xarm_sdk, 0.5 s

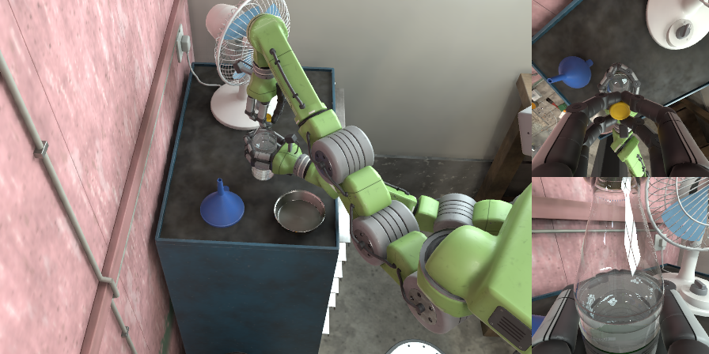R 729 106 103, 95 30 0, 30 -95 -1, 0, tips 18 -7 143, 18 4 141, -18 5 141, -18 -5 141. L 681 90 217, 0 0 -100, 20 -98 0, 0, tips 19 7 144, 18 -5 144, -18 -11 146, -18 7 144. Camera -45 747 1215, 46 -42 -78, -67 -75 1
right.set_servo_cartesian([728.9, 106.3, 103.0, -105.6, -89.5, -57.0])
right.set_gripper_position(0)
right.move_thumb(18.2, -6.8, 142.8)
right.move_index(18.4, 3.8, 141.0)
right.move_middle(-18.4, 5.2, 141.3)
right.move_ring(-18.4, -4.6, 141.3)
left.set_servo_cartesian([681.5, 89.6, 216.9, -179.8, 0.0, 11.3])
left.set_gripper_position(0)
left.move_thumb(19.4, 6.6, 144.5)
left.move_index(18.4, -5.3, 143.8)
left.move_middle(-18.4, -10.8, 145.5)
left.move_ring(-18.4, 7.0, 144.3)

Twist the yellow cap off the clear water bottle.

right.set_servo_cartesian([728.4, 105.8, 102.9, -167.9, -89.5, 4.6])
right.move_thumb(18.2, 23.3, 119.1)
right.move_index(18.4, -21.5, 128.6)
right.move_middle(-18.4, -26.9, 120.3)
right.move_ring(-18.4, 27.6, 120.0)
left.set_servo_cartesian([681.4, 89.2, 217.7, -180.0, -0.1, 72.8])
left.move_thumb(18.7, -3.1, 139.2)
left.move_index(18.4, 9.2, 136.0)
left.move_middle(-18.4, 9.4, 135.5)
left.move_ring(-18.4, -8.7, 135.8)
